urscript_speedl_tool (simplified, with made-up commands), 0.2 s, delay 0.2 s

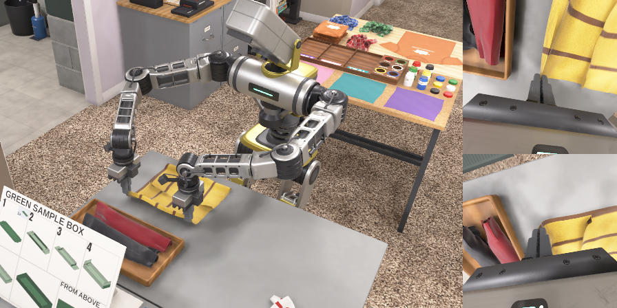R -305 1076 1230, 0 100 0, 49 1 87, 3. L -85 1075 1107, 0 100 0, 49 0 87, 2. Base. Camera 1952, 3 59 80, 100 -5 0

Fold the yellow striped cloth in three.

right: speedl(in_tool([-0.004, 0.068, -0.080, 0.04, 0.01, -0.01]), a=5)
right: rq_move(246)
left: speedl(in_tool([-0.002, 0.068, -0.076, 0.05, -0.02, 0.00]), a=5)
left: rq_move(255)
set_base([0.000, 0.000, 0.00])
